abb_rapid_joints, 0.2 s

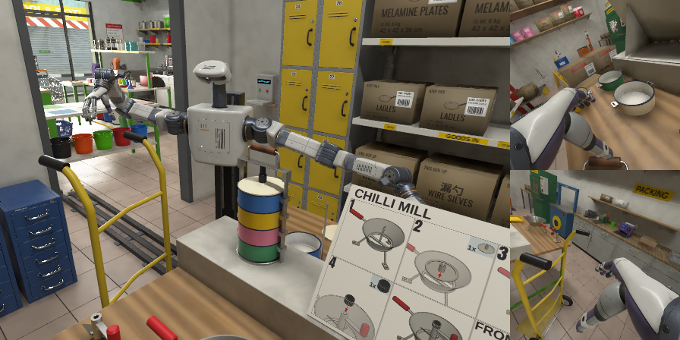R joints 72 106 -31 119 114 -70 31, 385 -385 366, 20 36 -91, 98 -4 20, 96, tips 15 -12 123, 21 106 124, 4 106 125, -13 107 122, -28 104 102. L joints 59 69 -34 32 72 -40 7, 564 842 110, 40 2 -92, -60 -76 -27, 96, tips 15 9 124, 21 -103 125, 4 -102 125, -13 -103 121, -28 -101 104. Torso joints 614. Base. Camera 1512 574 638, -91 -24 -34, -27 96 2
T_ROB_R: MoveAbsJ [72.1,106.2,-31.0,118.8,114.5,-70.3,31.1], vmax, fine, tool0;
T_ROB_R: g_MoveTo 96.0;
T_ROB_R: Set_thumb [15.0,-12.0,123.1];
T_ROB_R: Set_index [21.1,105.7,124.2];
T_ROB_R: Set_middle [4.0,106.2,125.3];
T_ROB_R: Set_ring [-12.5,106.7,121.6];
T_ROB_R: Set_little [-28.1,104.4,102.2];
T_ROB_L: MoveAbsJ [59.0,68.9,-33.8,32.2,72.5,-40.0,7.5], vmax, fine, tool0;
T_ROB_L: g_MoveTo 96.0;
T_ROB_L: Set_thumb [14.8,8.7,124.1];
T_ROB_L: Set_index [21.2,-102.6,125.0];
T_ROB_L: Set_middle [3.7,-102.4,125.2];
T_ROB_L: Set_ring [-12.8,-103.0,121.3];
T_ROB_L: Set_little [-27.8,-100.7,104.3];
Set_torso [613.9];
Set_base [0.0,0.0,0.0];

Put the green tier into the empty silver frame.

T_ROB_R: MoveAbsJ [72.1,106.1,-30.9,118.8,114.5,-70.3,31.1], vmax, fine, tool0;
T_ROB_R: Set_index [21.1,105.6,124.3];
T_ROB_R: Set_middle [3.9,106.2,125.3];
T_ROB_R: Set_ring [-12.6,106.7,121.6];
T_ROB_L: MoveAbsJ [59.6,69.2,-34.4,31.2,73.7,-46.2,-1.0], vmax, fine, tool0;
T_ROB_L: g_MoveTo 95.6;
T_ROB_L: Set_thumb [14.8,8.8,124.0];
T_ROB_L: Set_middle [3.7,-102.8,125.3];
T_ROB_L: Set_ring [-12.8,-103.1,121.3];
T_ROB_L: Set_little [-27.9,-101.4,103.8];
Set_base [0.0,-0.1,0.0];
